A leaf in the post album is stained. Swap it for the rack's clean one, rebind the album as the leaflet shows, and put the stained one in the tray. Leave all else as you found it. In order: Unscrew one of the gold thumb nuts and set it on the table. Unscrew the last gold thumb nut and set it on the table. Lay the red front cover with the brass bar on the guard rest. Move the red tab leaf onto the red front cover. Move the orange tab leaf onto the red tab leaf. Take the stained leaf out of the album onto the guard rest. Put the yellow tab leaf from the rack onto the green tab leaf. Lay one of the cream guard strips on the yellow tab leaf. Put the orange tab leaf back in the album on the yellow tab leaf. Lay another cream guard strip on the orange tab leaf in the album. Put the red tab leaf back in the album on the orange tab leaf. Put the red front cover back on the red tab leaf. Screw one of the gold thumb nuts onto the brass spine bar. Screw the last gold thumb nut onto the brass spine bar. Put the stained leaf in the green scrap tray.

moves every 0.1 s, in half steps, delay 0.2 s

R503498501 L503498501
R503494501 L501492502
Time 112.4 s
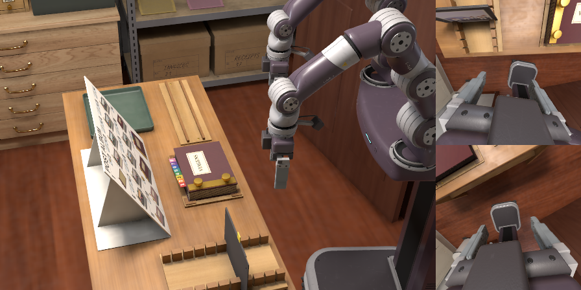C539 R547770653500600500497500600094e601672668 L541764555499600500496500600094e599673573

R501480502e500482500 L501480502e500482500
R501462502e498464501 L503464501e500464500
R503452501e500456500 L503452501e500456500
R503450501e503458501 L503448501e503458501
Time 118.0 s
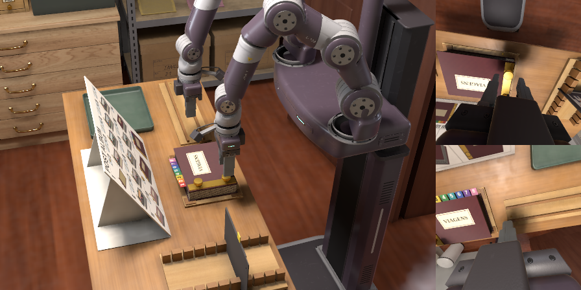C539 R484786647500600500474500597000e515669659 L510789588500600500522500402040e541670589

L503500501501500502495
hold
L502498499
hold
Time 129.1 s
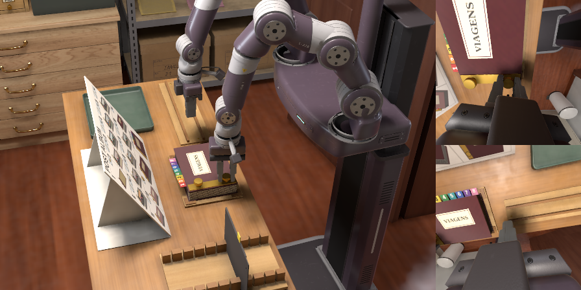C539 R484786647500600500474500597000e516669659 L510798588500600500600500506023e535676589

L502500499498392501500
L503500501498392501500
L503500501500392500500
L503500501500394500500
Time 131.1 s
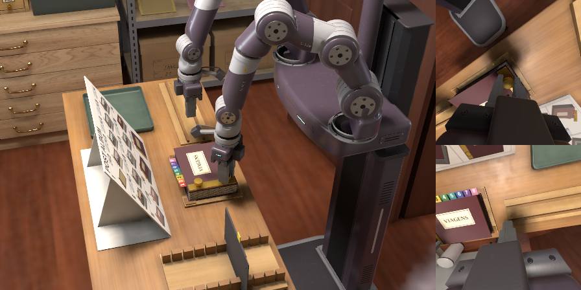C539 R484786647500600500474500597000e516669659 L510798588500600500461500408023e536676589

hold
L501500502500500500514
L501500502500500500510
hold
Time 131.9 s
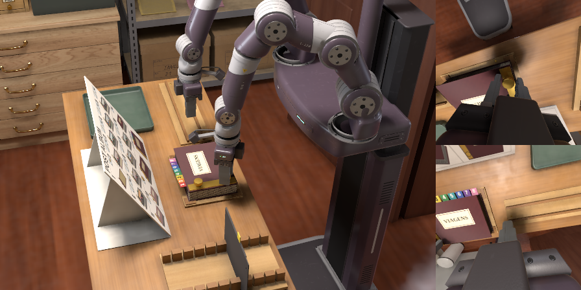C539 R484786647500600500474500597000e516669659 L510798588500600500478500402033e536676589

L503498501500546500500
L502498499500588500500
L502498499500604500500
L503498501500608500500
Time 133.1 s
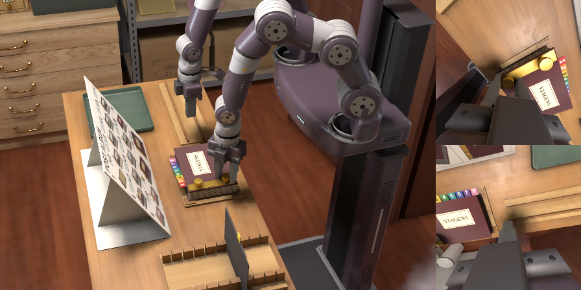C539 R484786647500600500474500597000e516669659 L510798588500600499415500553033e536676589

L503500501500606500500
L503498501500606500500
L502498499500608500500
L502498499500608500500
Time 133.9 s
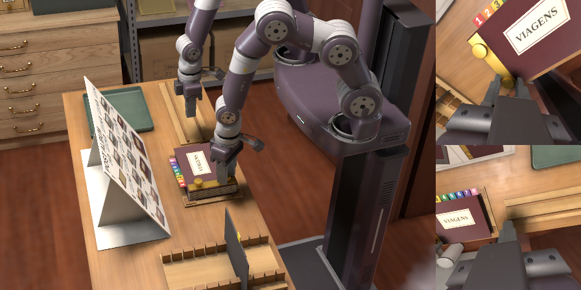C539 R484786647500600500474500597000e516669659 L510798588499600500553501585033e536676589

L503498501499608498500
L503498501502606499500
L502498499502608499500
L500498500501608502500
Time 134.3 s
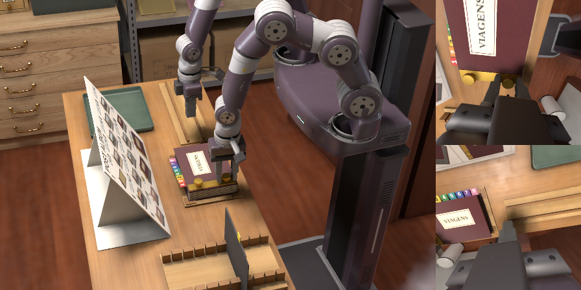C539 R484786647500600500474500597000e516669659 L510798588500600499600500508033e536676589

L500498500501606502500
L503498501500606500500
L503500501500608500500
L502500499500600500500
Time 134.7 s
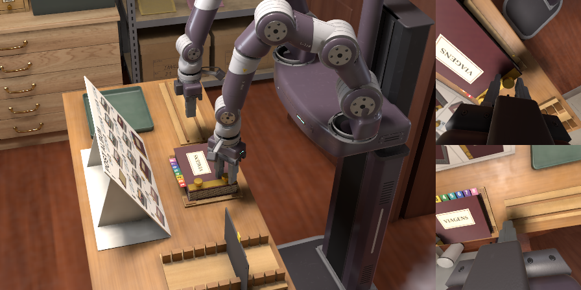C539 R484786647500600500474500597000e516669659 L510798588500600500580500440033e536676589

L502498499500562500500
hold
hold
L503498501500500500492
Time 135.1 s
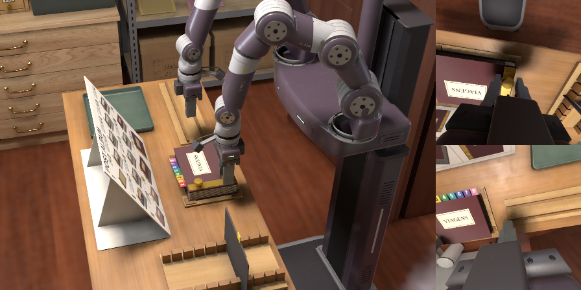C539 R484786647500600500474500597000e516669659 L510798588500600499523499403033e536676589

hold
hold
L502500499500498500492
hold
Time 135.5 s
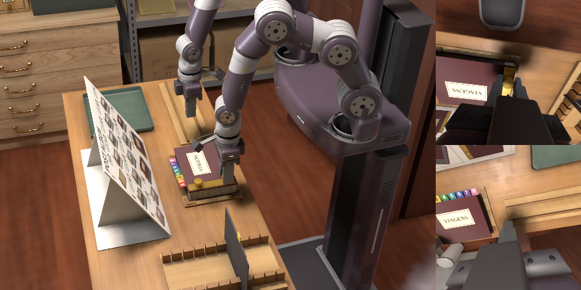C539 R484786647500600500474500597000e516669659 L510798588500600499523499403025e536676589

hold
L500500500501492502500
L500500500501454502492
L502498499500414500500
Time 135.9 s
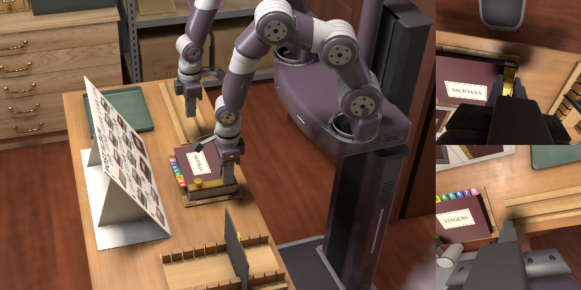C539 R484786647500600500474500597000e516669659 L510798588500600500524500403023e536676589

L502500499498396501500
L502500499498392501500
L502500499500392500500
L502500499500392500500
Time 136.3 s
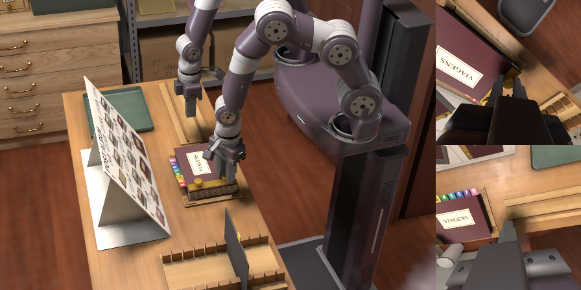C539 R484786647500600500474500597000e516669659 L510798588500600500578500437023e536676589

L502498499498392501500
L502498499498392501500
L502500499500392500500
L502500499500394500500
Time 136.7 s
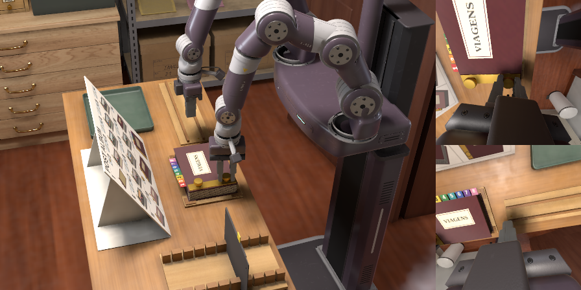C539 R484786647500600500474500597000e516669659 L510798588500600500599500516023e536676589

L502500499498394501500
L502500499498392501500
L503500501498394501500
L503500501500392500500
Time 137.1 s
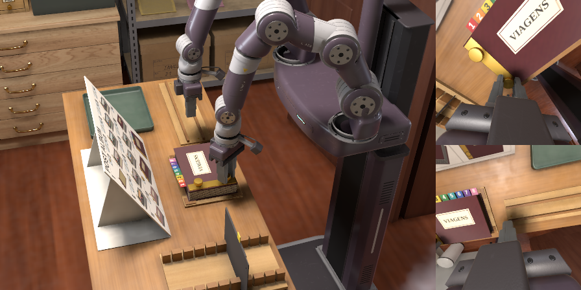C539 R484786647500600500474500597000e516669659 L510798588500600500563500578023e536676589

L503498501500392500500
L502498499498392501500
L502498499498392501500
L502498499498392501500
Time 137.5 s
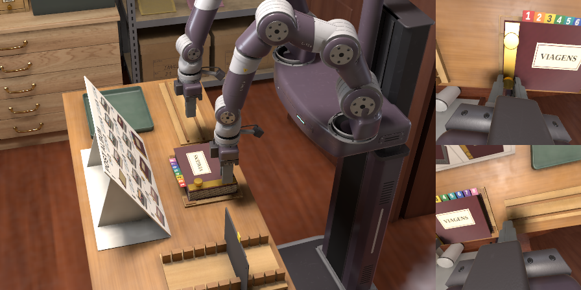C539 R484786647500600500474500597000e516669659 L510798588500600500485500599023e536676589

L503498501500394500500
L503500501500394500500
L503498501498392501500
L503498501498392501500
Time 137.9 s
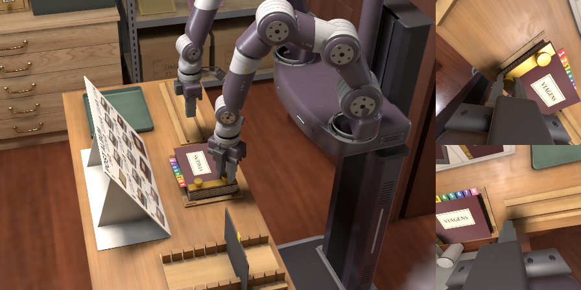C539 R484786647500600500474500597000e516669659 L510797588500600500412500547023e537676589

L503498501500392500500
L503498501500394500500
L500498500498394501500
L500500500498392501500
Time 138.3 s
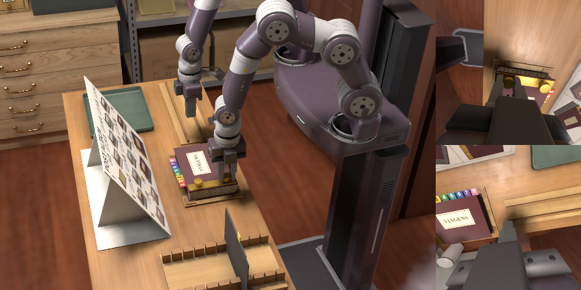C539 R484786647500600500474500597000e516669659 L510797588500600500406500466023e537676589

L500498500498392501500
L500498500498402501500
L502500499499438503500
hold
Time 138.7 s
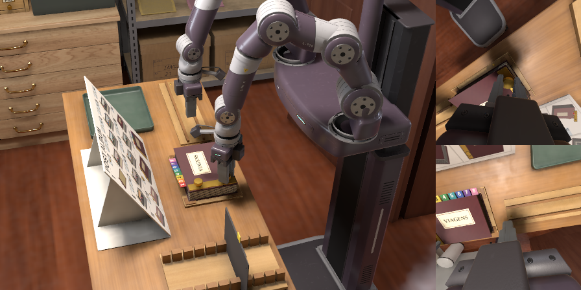C539 R484786647500600500474500597000e516669659 L510797588500600500461500408023e537676589

hold
L502500499500500500500
hold
hold
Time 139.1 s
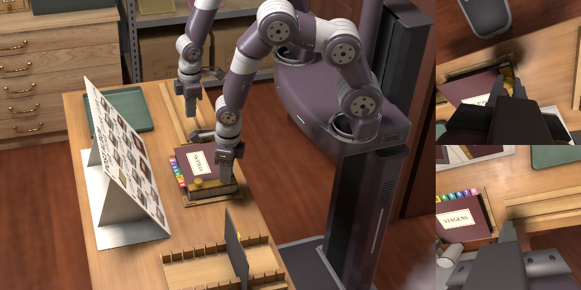C539 R484786647500600500474500597000e516669659 L510797588499600500478500402023e537676589

L503500501500500500514
L503500501500500500510
hold
L500498500
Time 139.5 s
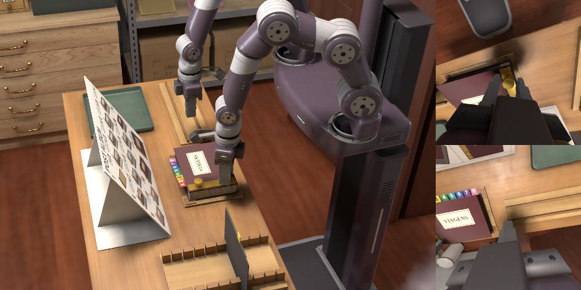C539 R484786647500600500474500597000e516669659 L510798588500600500478500402037e537676589

L500498500500508500500
L503498501500546500500
L503498501500586500500
L502498499500604500500
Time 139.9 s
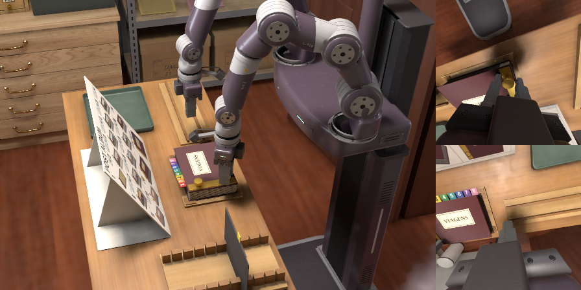C539 R484786647500600500474500597000e516669659 L510798588500600500470500404033e537676589

L502498499500608500500
L503498501500608500500
L503498501500608500500
L502498499502608499500
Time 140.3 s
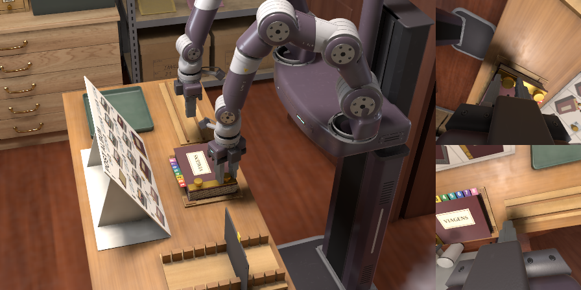C539 R484786647500600500474500597000e516669659 L510797588500600500411500454033e537676589

L502500499502606499500
L503500501500606500500
L503498501500606500500
L500498500500608500500
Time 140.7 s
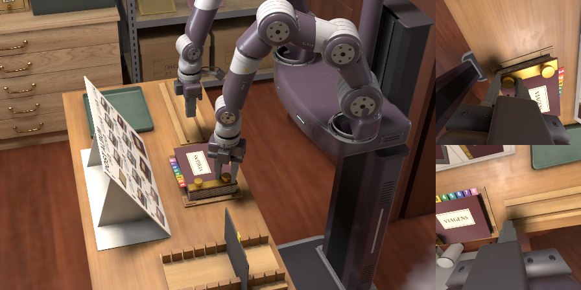C539 R484786647500600500474500597000e516669659 L510798588500600500403500525033e537676589

L500498500500608500500
L503498501500608500500
L503498501502608499500
L502500499502608499500
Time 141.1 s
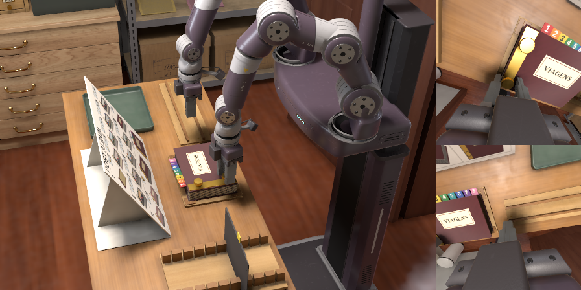C539 R484786647500600500474500597000e516669659 L510797588499600500462500593033e537676589

L502500499500608500500
L503498501500606500500
L503498501500606500500
L502498499500608500500
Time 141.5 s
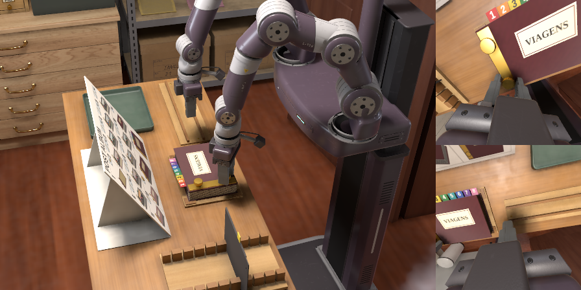C539 R484786647500600500474500597000e516669659 L510798588500600500544500590033e537676589

L502498499500608500500
L503498501500606500500
L503498501500608500500
L502498499500608500500
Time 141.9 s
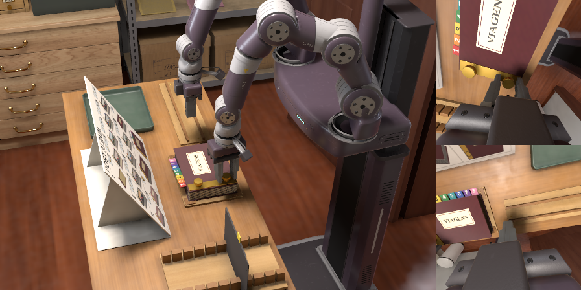C539 R484786647500600500474500597000e516669659 L510797588500600500596500528033e537676589

L502500499500606500500
L503500501500606500500
L501498502500606500500
L500498500502608499500
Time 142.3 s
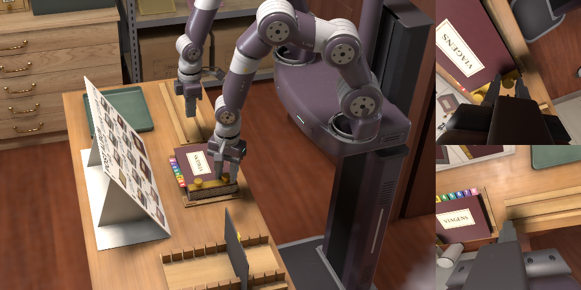C539 R484786647500600500474500597000e516669659 L510798588500600499586500448033e537676589

L502498499502600499500
L502498499501560502500
L503498501501520502500
hold
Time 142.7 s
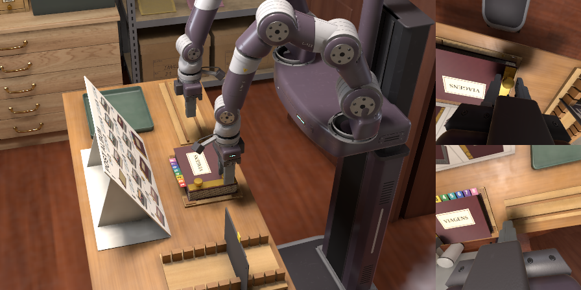C539 R484786647500600500474500597000e516669659 L510797588500600500532499405033e537676589

L503498501500500500492
hold
hold
L502500499500500500492
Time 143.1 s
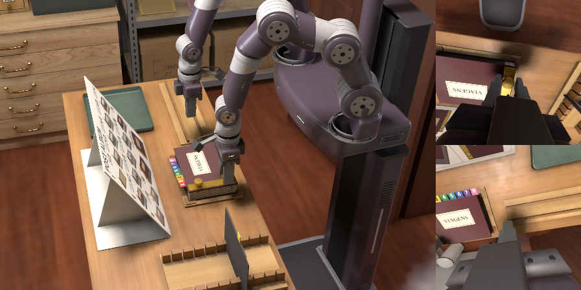C539 R484786647500600500474500597000e516669659 L510797588500600500523500403025e537676589

hold
hold
L502500499500492500500
L502500499500454500492
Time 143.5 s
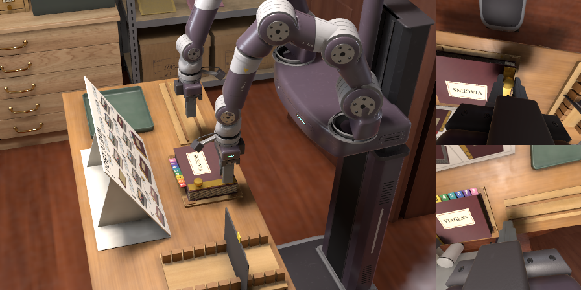C539 R484786647500600500474500597000e516669659 L510797588500600500523500403023e537676589

L502500499498412501500
L502500499498396501500
L502500499500394500500
L502500499500392500500
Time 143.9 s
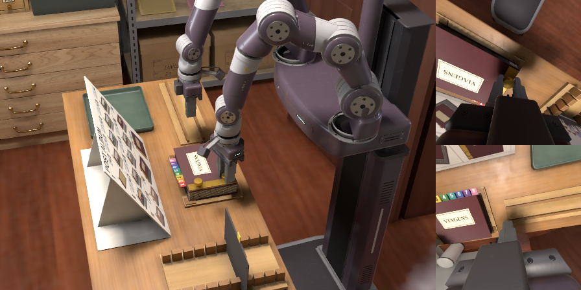C539 R484786647500600500474500597000e516669659 L510797588500600500563500423023e537676589

L502500499498392501500
L502500499498392501500
L502500499500394500500
L502500499500392500500
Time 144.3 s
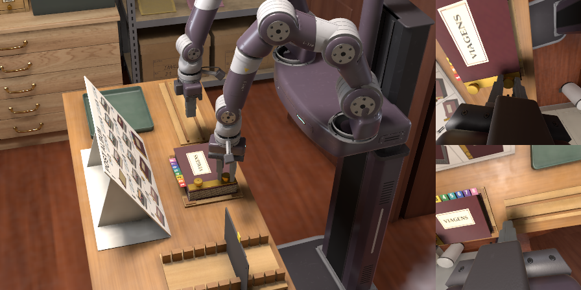C539 R484786647500600500474500597000e516669659 L510797588499600500600501495023e537676589

L502500499500392500500
L502500499500392500500
L502500499500392500500
L502500499500392500500
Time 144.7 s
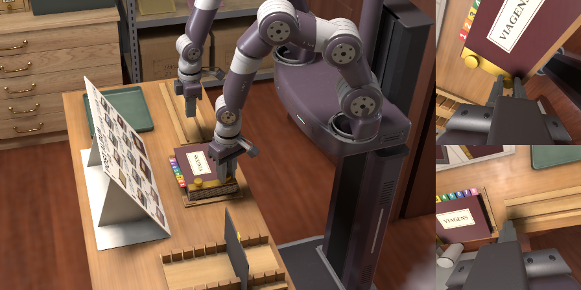C539 R484786647500600500474500597000e516669659 L510797588499600500571500571023e537676589

L502500499498392501500
L502500499498392501500
L502500499500392500500
L502500499500394500500
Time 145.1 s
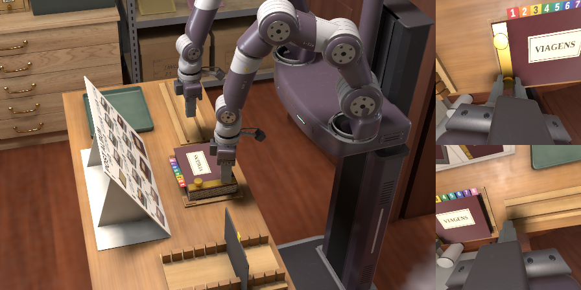C539 R484786647500600500474500597000e516669659 L510797588499600500496500600023e537676589

L502500499500392500500
L502500499500392500500
L502500499498394501500
L502500499498394501500
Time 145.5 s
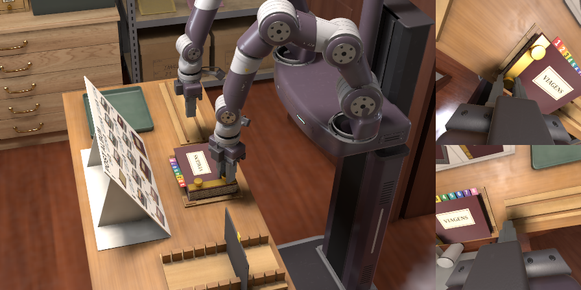C539 R484786647500600500474500597000e516669659 L510797588500600500423500564023e537676589

L502500499500392500500
L502500499500392500500
L502500499498392501500
L502500499498392501500
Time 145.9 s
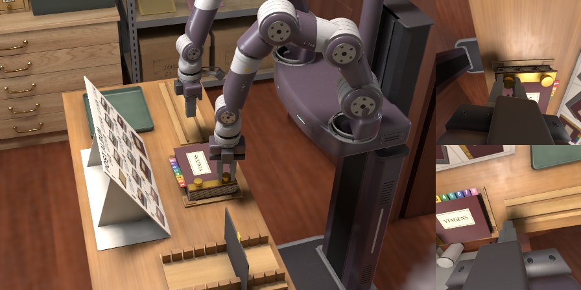C539 R484786647500600500474500597000e516669659 L510797588500600500401500486023e538676589

L502500499500394500500
L502500499500392500500
L502500499498400501500
L502500499498438501500
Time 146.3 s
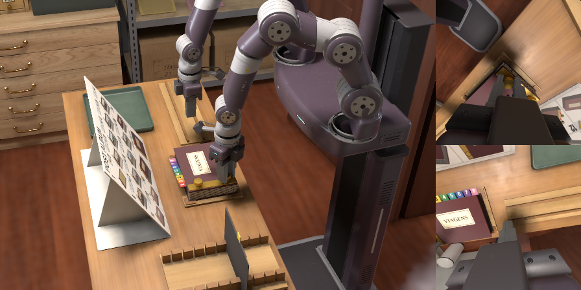C539 R484786647500600500474500597000e516669659 L510797588500600500443500418023e538676589

L502500499500480500500
hold
hold
L502500499500500500515
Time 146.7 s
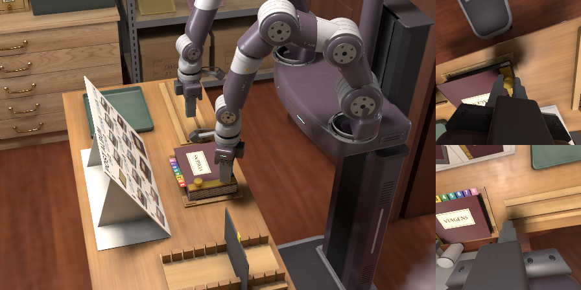C539 R484786647500600500474500597000e516669659 L510797588500600500478500402023e538676589

L502500499500500500510
hold
hold
L503498501498508501500
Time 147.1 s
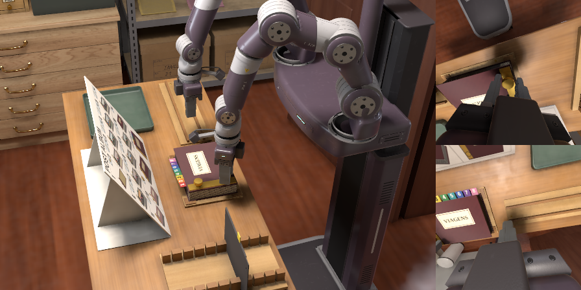C539 R484786647500600500474500597000e516669659 L510797588500600500479500402033e538676588

L503498501500546500500
L501498502500588500500
L500498500500606500500
L503498501500608500500
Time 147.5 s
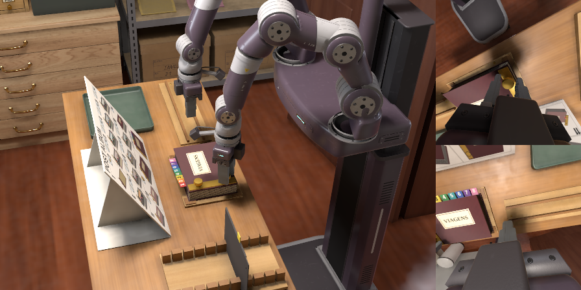C539 R484786647500600500474500597000e516669659 L510797588500600500455500411033e538676589

L503498501500606500500
L503498501502606499500
L502500499502608499500
L502500499500608500500
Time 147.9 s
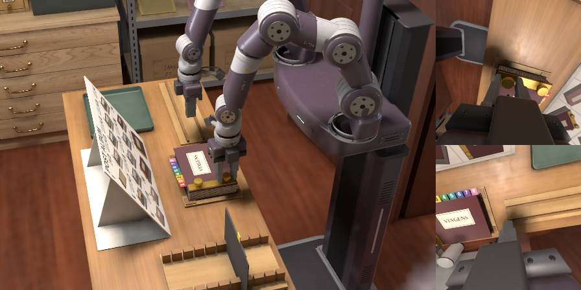C539 R484786647500600500474500597000e516669659 L510797588499600499407499463033e538676589

L503498501500608500500
L503498501500608500500
L502498499500608500500
L502498499500608500500
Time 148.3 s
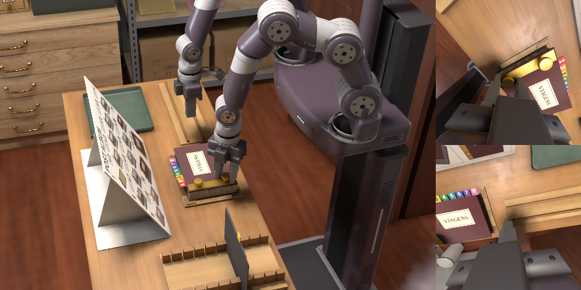C539 R484786647500600500474500597000e516669659 L510797588499600500410500544033e538676589

L503498501499608498500
L503500501499606498500
L502500499502606499500
L502498499502608499500
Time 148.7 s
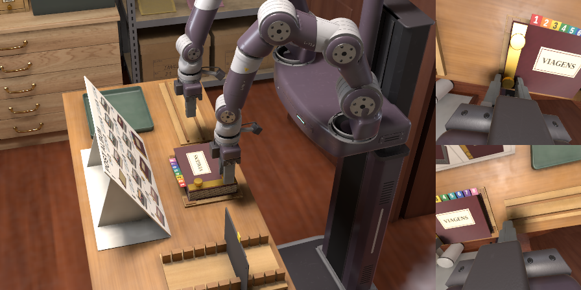C539 R484786647500600500474500597000e516669659 L510797588500600499483501598033e538676589

L503498501500606500500
L501498502500608500500
L502498499500608500500
L502498499500608500500
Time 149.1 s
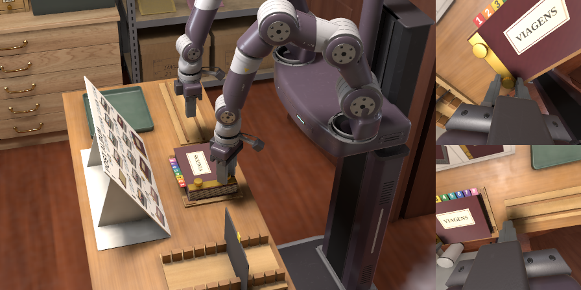C539 R484786647500600500474500597000e516669659 L510797588500600500552500585033e538676589

L503500501500606500500
L503500501500606500500
L502498499500608500500
L500498500500608500500
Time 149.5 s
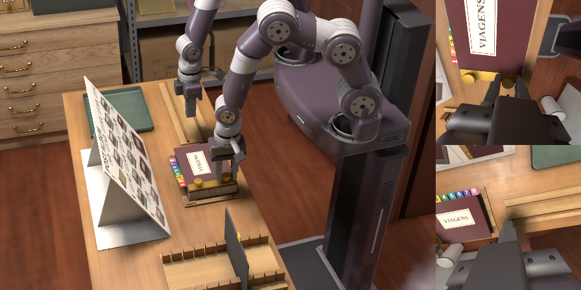C539 R484786647500600500474500597000e516669659 L510797588500600500600500509033e537676589

L501498502502608499500
L503498501502608499500
L502498499500606500500
L502498499501600502500
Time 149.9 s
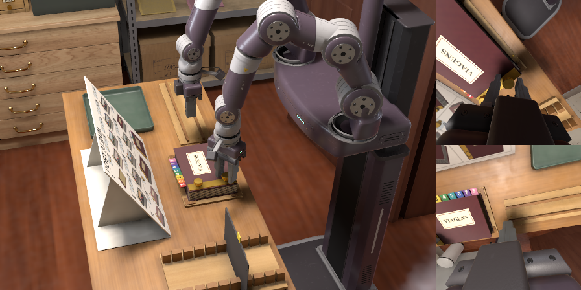C539 R484786647500600500474500597000e516669659 L510797588500600500573500432033e537676589

L502498499501562502500
L503500501500520500500
hold
L500498500500500500492
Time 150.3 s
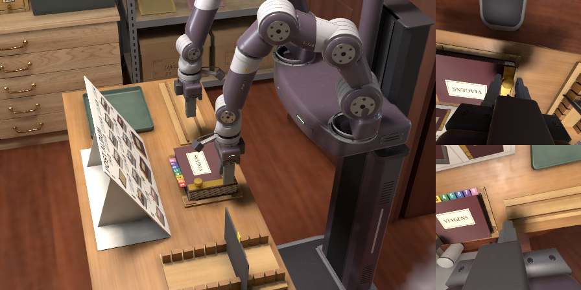C539 R484786647500600500474500597000e516669659 L510797588500600500523500403033e537676589

L502498499
L503498501500498500492
hold
L503498501500492500500
